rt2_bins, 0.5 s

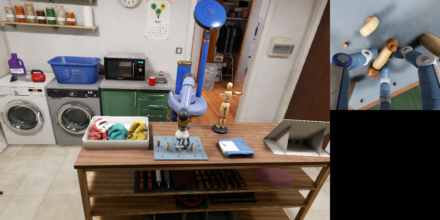R 630 -172 24, 2 5 -100, 95 32 3, 30, tips 0 -22 147, 20 11 147, -20 12 146. Base. Camera 1718 -512 860, -88 17 -44, 15 99 7

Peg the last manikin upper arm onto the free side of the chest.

0 128 128 129 128 128 128 248 128 133 125 122 124 124 135 124 125 128 128 128
